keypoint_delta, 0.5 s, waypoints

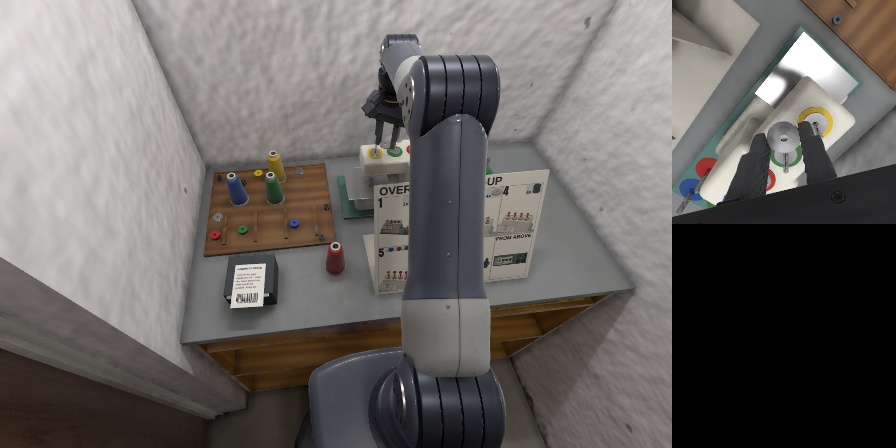R 129 561 668, 0 100 0, -89 0 45, 29. Base. Head -7 54. Camera 818, 0 81 59, 100 0 0

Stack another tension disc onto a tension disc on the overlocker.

R637497544476500517523500482 B500500500 E500500
